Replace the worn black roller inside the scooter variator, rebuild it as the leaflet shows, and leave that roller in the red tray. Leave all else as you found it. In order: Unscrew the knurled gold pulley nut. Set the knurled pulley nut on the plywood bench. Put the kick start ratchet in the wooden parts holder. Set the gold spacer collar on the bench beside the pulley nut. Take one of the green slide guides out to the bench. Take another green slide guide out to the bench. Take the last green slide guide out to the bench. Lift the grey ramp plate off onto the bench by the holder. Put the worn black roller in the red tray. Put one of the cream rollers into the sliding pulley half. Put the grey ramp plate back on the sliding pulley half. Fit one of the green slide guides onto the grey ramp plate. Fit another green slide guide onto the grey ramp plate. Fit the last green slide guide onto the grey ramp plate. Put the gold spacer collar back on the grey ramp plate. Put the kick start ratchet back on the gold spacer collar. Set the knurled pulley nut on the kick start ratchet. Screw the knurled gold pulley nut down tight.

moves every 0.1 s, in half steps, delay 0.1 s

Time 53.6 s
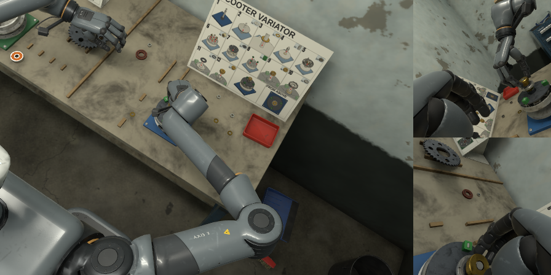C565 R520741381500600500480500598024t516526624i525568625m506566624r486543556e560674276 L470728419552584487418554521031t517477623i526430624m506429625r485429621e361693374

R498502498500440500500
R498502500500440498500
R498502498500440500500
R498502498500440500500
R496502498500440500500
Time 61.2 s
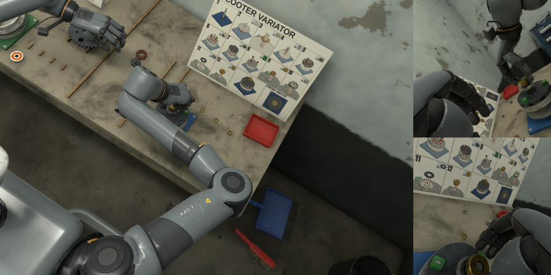C565 R519741381500600500595500532044t517516624i526577625m506577625r487541566e549685298 L470728419552584487418554521031t517477623i526430624m506429625r485429621e361693374

Rt500505500i499494500m500495500
hold
Rt500505500i499494500m500495500
Rt500504500i499494500m500495500
Rt500504500i499494500m500495500
Rt500504500i499494500m500495500
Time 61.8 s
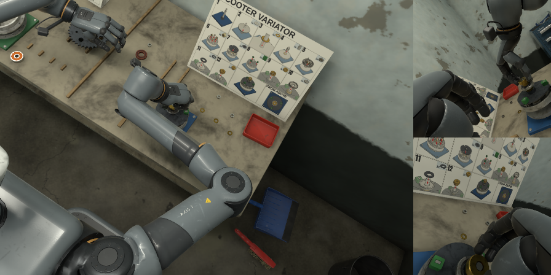C565 R519741381500600500595500532031t517522624i526569625m506571625r487541566e549685298 L470728419552584487418554521031t517477623i526430624m506429625r485429621e361693374

Rt500505500i500499499m500495500
Rt500499500m500495500
R498500500500492500500t500503499i500495499m500499499
R498500500500482500500t501508498i499492499m500497498r500500499
R498500498500470500500t501511498i499491499m500496498r500500497
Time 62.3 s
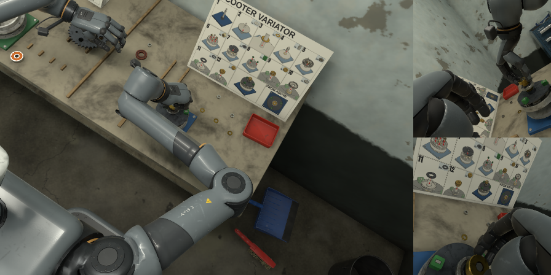C565 R519741381500600500593500536026t517524624i525568625m506566625r487541566e549685298 L470728419552584487418554521031t517477623i526430624m506429625r485429621e361693374

R500500498500458500500
R500500500500448502500r500500497
R498500498500442502500t501511497i499491497m500495498r500500497e528482456
R498500498500440500500t501513497e526480456
R498500500500440500500i499490497m500494498r500500497e521482458
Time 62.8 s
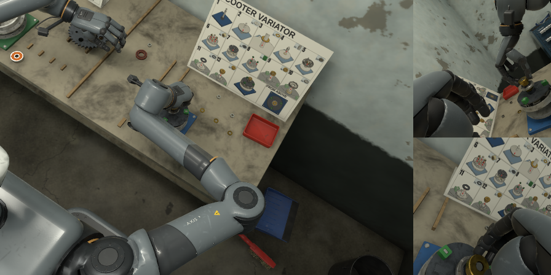C565 R520741381500600500569500573024t517525623i525567625m506566624r487541562e555682289 L470728419552584487418554521031t517477623i526430624m506429625r485429621e361693374

R498500500500440502500r500500497e519484457
R498500498502440502500t501511497i499491498m500495498e517484459
R500500498502440500500t501513497i499490498r500501498
R500500498500440500500m500494498r500501498
R498500498500442500500
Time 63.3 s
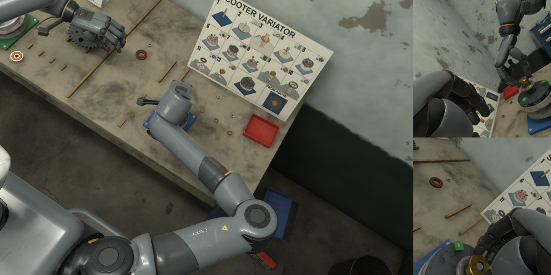C565 R520741381500600500519500598024t516525623i525567625m506566624r487541558e560678279 L470728419552584487418554521031t517477623i526430624m506429625r485429621e361693374

R498500498500442502500r500501499
R500500498500440502500
R500500498500440500500
R500502498498442500500
R500502498498442500500
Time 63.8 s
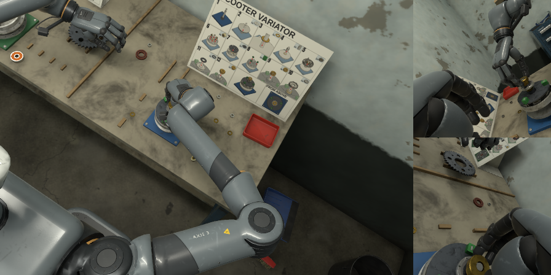C565 R520741381500600501464499593024t516525623i525567625m506566624r486542557e560672276 L470728419552584487418554521031t517477623i526430624m506429625r485429621e361693374

R500502498498440500500
R500502498500438500500
R500500498500438500500e489520531
R500500498500440500500e485522537
R500502500500440500500e483522539
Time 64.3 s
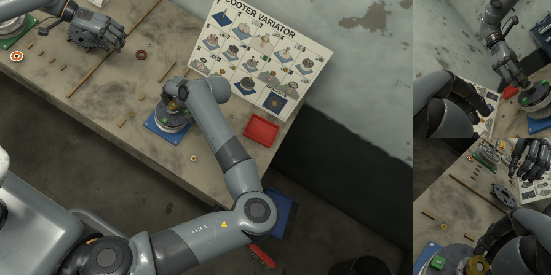C565 R520741381499600500420500560024t516525623i525566625m506566624r486542557e558674283 L470728419552584487418554521031t517477623i526430624m506429625r485429621e361693374

R500502498500440498500
R500500498500440498500
R500500500498440500500t503513497
R500500500498440500500
R500502500500440498500e462504553
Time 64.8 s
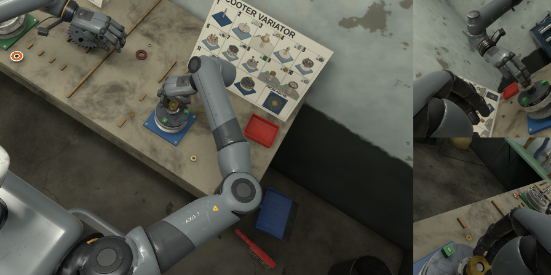C565 R520741381499600500400499508024t516525623i525566625m506565624r486542557e552679295 L470728419552584487418554521031t517477623i526430624m506429625r485429621e361693374

R500502498500440498500e460498551
R500502498500440498500
R500502498500444500500
R500500498500448500500
R500500500500456498500
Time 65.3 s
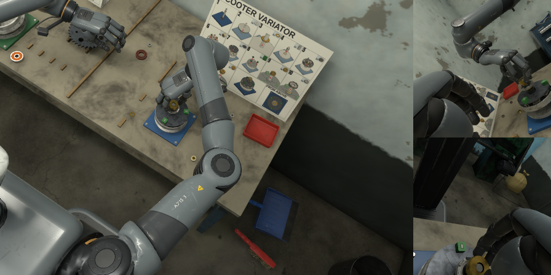C565 R520741381499600500411499455024t517524623i525565625m506565624r486542557e541680308 L470728419552584487418554521031t517477623i526430624m506429625r485429621e361693374

R500502500500468498500
R500502498500482498500
hold
hold
R500500500500500500500
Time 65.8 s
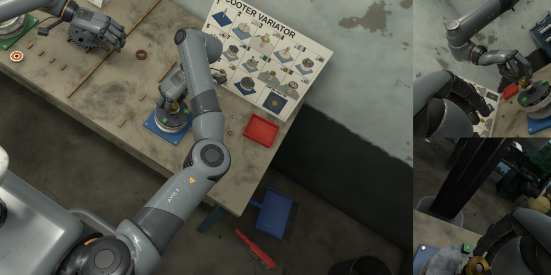C565 R519741381499600500422499437024t517524623i525565625m506564624r486542557e536681313 L470728419552584487418554521031t517477623i526430624m506429625r485429621e361693374

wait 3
Rt500511498i500494498m500497499
Rt500504500i500498500m500499500
Rt500499500i500501500m500501500
Rt500499500i500501500m500501500
Rt500498500i500502500m500502500
Rt500498500i500502500m500503500
Rt500495500i501507500m500507500r500499501
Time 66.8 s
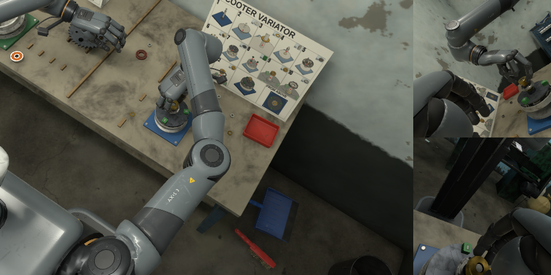C565 R519741381499600500422499437029t517521624i525567625m506566624r486542557e535681313 L470728419552584487418554521031t517477623i526430624m506429625r485429621e361693374

Rt500493500i501510500m500510500r500499505
Rt500496500i501508499r500498506
Rt500499500r500498506
Rr500499505
hold
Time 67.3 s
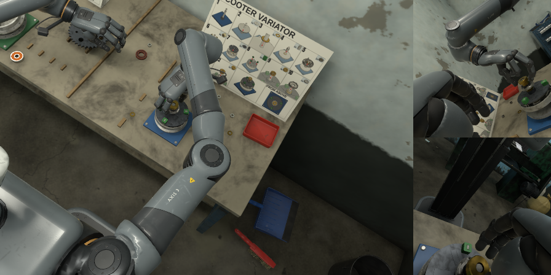C565 R519741381499600500422499437044t517516624i526577624m506577624r487540563e535681313 L470728419552584487418554521031t517477623i526430624m506429625r485429621e361693374

R500500498500502500500r500501502
R500498500500512500500
R502498500500524500500r500500501
R502498500500530500500
R502500498500536500500
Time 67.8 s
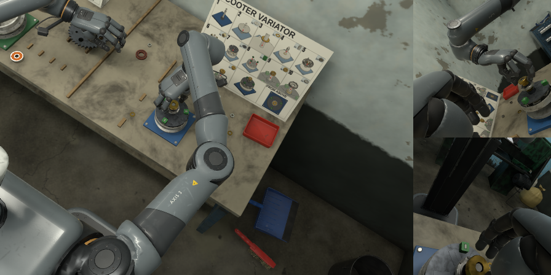C565 R520741381500600500415500447044t517516624i526577624m506577624r487540566e537681312 L470728419552584487418554521031t517477623i526430624m506429625r485429621e361693374

R500500500500550500500
R500500500500564500500e548496448
R500500498500576500500e556492432
R500498498500584500500e554490426
R500500498502586502500e548486426
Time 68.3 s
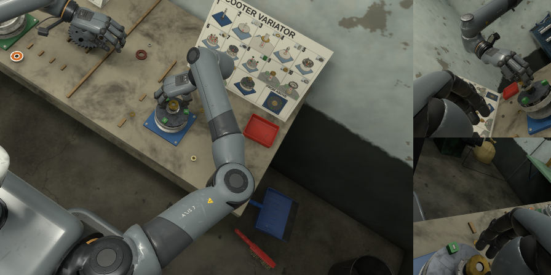C565 R520741381501600499400501501044t517516624i526577624m506577624r487540567e548681300 L470728419552584487418554521031t517477623i526430624m506429625r485429621e361693374

R500500498502586502500e542478427
R500502498500586500500
R500500500500584500500
R500498500502580500500
R498500498502574500500
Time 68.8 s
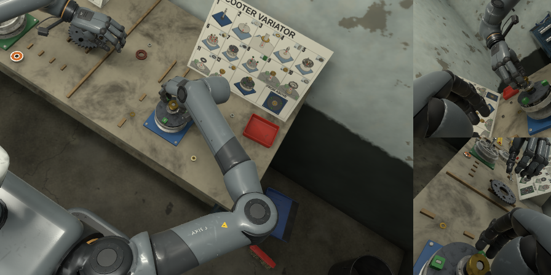C565 R520741381500600499431501572044t517516624i526577624m506577624r487540567e558674282 L470728419552584487418554521031t517477623i526430624m506429625r485429621e361693374

R496500498502572500500e510502471
R498500500502576500500e506526478 Le500500500
R500500502502580500500
R500500502502582498500
R498500502500584498500
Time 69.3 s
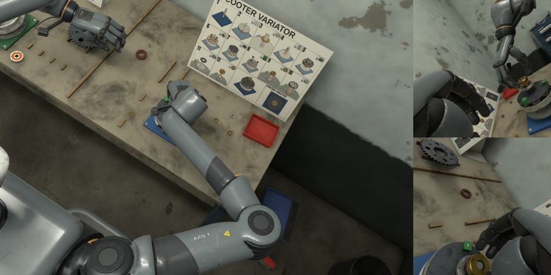C565 R520741380499600500496500600044t517516624i526577624m506577624r487540567e560675276 L470728419552584487418554521031t517477623i526430624m506429625r485429621e361693374

R498500500500586500500
R500500502500586498500
R500500502500586498500e473520560
R500500500500584498500e469516564
R500500500498580498500e465508563
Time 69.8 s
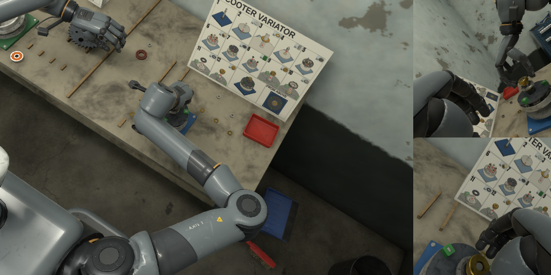C565 R519741381499600501569500573044t517516624i526577624m506577624r487540567e556684286 L470728419552584487418554521031t517477623i526430624m506429625r485429621e361693374

R500500500498568498500e465504557
R500500500498550498500e473504542
R500502498498532498500
hold
R500500498498504500500
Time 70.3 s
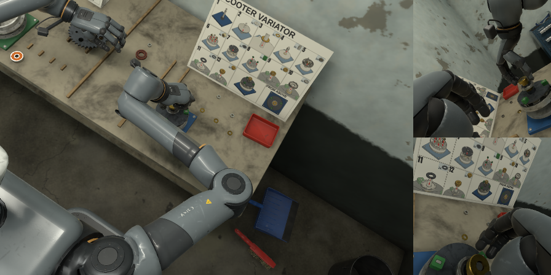C565 R519741381500600501595500532044t517516624i526577624m506577624r487540567e549686298 L470728419552584487418554521031t517477623i526430624m506429625r485429621e361693374

hold
hold
Rt500506500i500496500m500495500
hold
Ri500496500m500495500
Rt500505500i500496500m500495500
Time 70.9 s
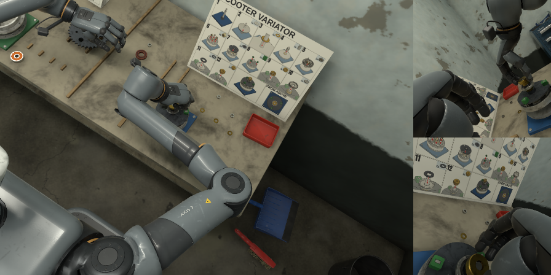C565 R519741380500600500595500532035t517521624i526574624m506573624r487540567e549686298 L470728419552584487418554521031t517477623i526430624m506429625r485429621e361693374

Rt500504500i500496500m500495500
Rt500505500i500496500m500495500
Rt500505499i500496500m500495500
Rt500500499i500496500m500498500
R500500500500494500500t500505499i500499500
R500500500500486500500t501510498i500497499m500497498r500500497
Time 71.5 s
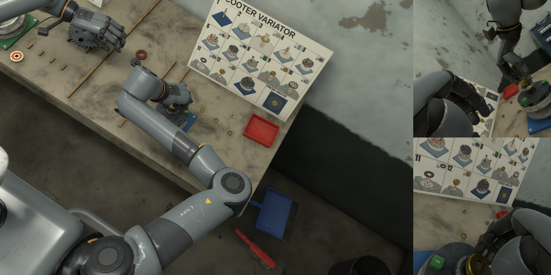C565 R519741380500600500595500532026t517525624i526569625m506567625r487540567e549686298 L470728419552584487418554521031t517477623i526430624m506429625r485429621e361693374

R500498500500474500500t501515497i500496499m500495498
R500498500500460500500i500495499m500494498r500500497
R500500500502450500500i500494499r500500497
R500500500502444500500m500493498r500500497e527482458
R500498500500442500500r500500497e525480458
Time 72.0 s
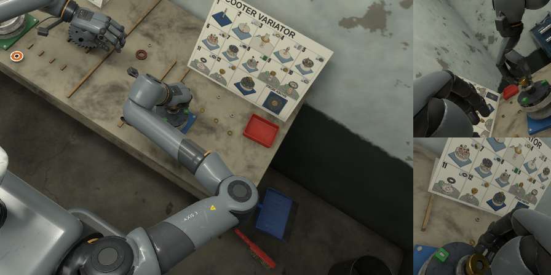C565 R519741380500600500582500558024t517527624i526569625m506567624r487540563e553684292 L470728419552584487418554521031t517477623i526430624m506429625r485429621e361693374

R500498500500442500500e521482458
R500500502500440502500r500500497
R500500500500440502500
R500500500502440502500
R498500502502440500500r500501499
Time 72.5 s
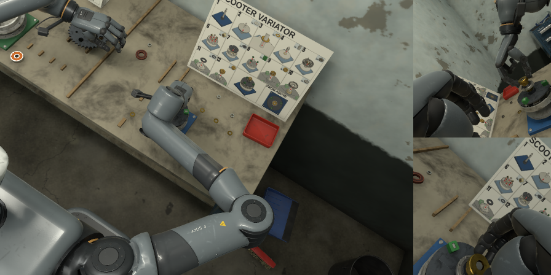C565 R520741380500600500538500592024t517527624i525569625m506566625r487540559e559679281 L470728419552584487418554521031t517477623i526430624m506429625r485429621e361693374

R498500500500440500500
R498500500500440500500
R498500500500442500500r500501499e502468496 Le498500500
R498500500500442502500
R498500500500440502500
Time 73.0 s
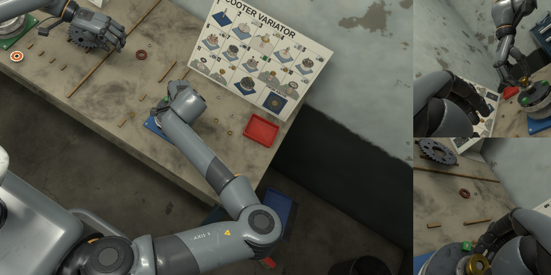C565 R520741381500600500484500599024t517526624i525568625m506566625r487541557e560674276 L470728419552584487418554521031t517477623i526430624m506429625r485429621e361693374

R500500500500440500500
R500500500500440498500
R498500500498440498500
R498500500498440500500
R498500500500438502500
